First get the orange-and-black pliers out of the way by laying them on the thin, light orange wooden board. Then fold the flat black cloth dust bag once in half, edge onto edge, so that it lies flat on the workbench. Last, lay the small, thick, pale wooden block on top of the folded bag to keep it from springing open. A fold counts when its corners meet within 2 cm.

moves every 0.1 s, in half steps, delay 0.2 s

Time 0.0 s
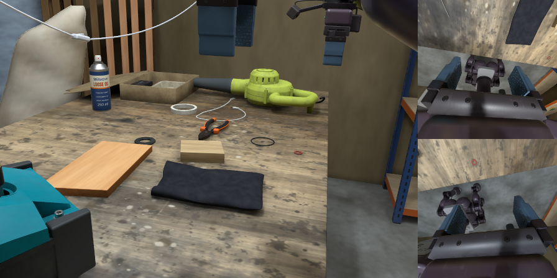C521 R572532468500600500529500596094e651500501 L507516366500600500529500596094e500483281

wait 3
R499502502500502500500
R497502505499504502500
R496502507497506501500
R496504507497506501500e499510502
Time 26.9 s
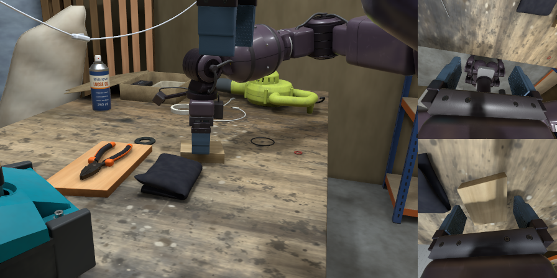C521 R498581455500600500501500600094e574521494 L507516366500600500529500596094e500483281

R500510500
R500510500
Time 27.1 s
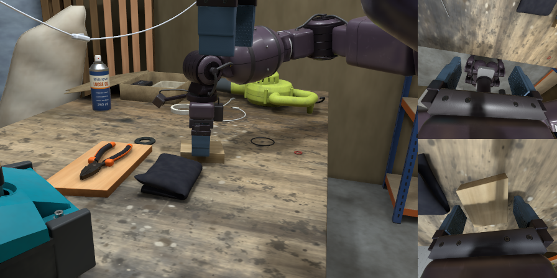C521 R498582454500600500501500600094e574522494 L507516366500600500529500596094e500483281

R500512500
R500512500
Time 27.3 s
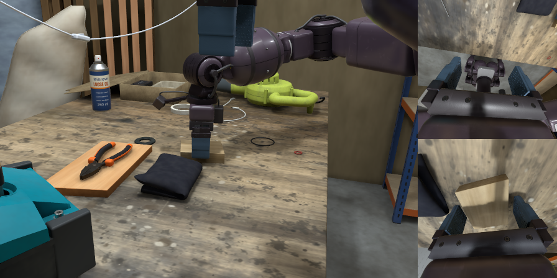C521 R498583454500600500501500600094e574522494 L507516366500600500529500596094e500483281

R500510500
R500506500
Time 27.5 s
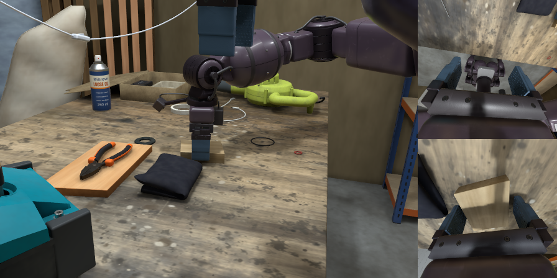C521 R498584454500600500501500600094e574523494 L507516366500600500529500596094e500483281

hold
hold
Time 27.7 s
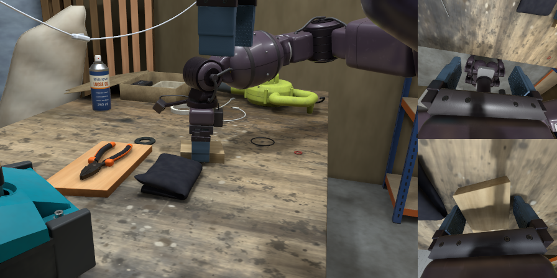C521 R498585454500600500501500600094e574523494 L507516366500600500529500596094e500483281

R500500500500500500460
R500500500500500500460
R500500500500500500460
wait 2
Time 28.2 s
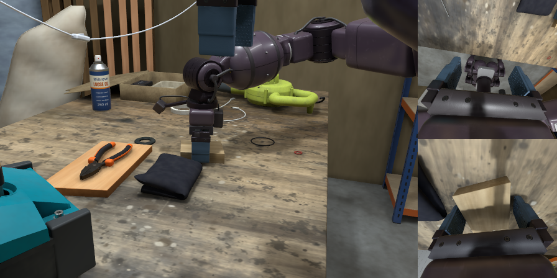C521 R498585454500600500501500600094e574523494 L507516366500600500529500596094e500483281

R500500500500500500460
R500500500500500500490
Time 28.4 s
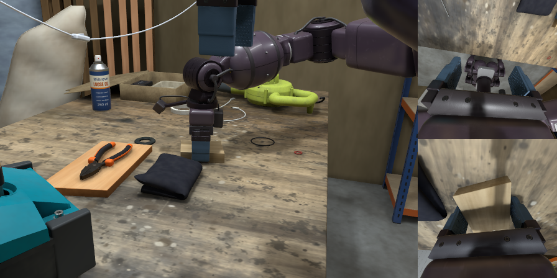C521 R498585454500600500501500600079e574523494 L507516366500600500529500596094e500483281

R500500500500500500490
R500500500500500500490
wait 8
R500476500
R500452500
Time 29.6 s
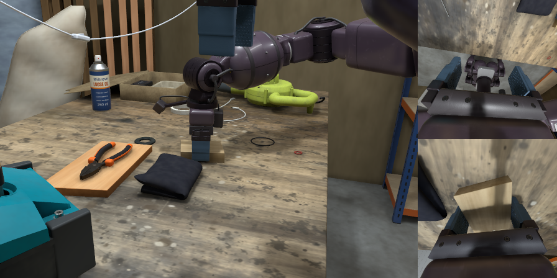C521 R498585454500600500501500600078e574523494 L507516366500600500529500596094e500483281

R498434496
R495434490500504500500
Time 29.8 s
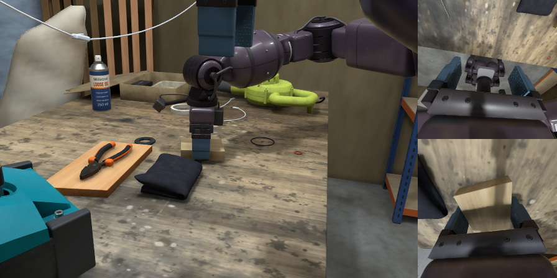C521 R498584454500600500501500600078e574523494 L507516366500600500529500596094e500483281

R487452478500524500500
R482474468499546497500e474488485
